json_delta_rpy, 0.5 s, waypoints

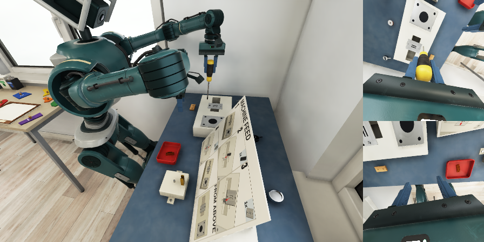R 354 -74 179, 0 8 -100, -22 -97 -7, 66. L 509 45 274, -6 -5 -100, -98 18 5, 29. Base. Camera 316 -705 577, 4 79 -62, 99 -10 -7

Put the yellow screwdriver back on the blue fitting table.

{"right": {"position": {"x": 6.7, "y": -97.0, "z": 63.7}, "rotation": {"roll": 8.7, "pitch": 25.1, "yaw": -42.3}, "grip": 0.53}, "left": {"position": {"x": -57.8, "y": -105.9, "z": -1.8}, "rotation": {"roll": -5.1, "pitch": 21.9, "yaw": 44.7}, "grip": 0.00}}
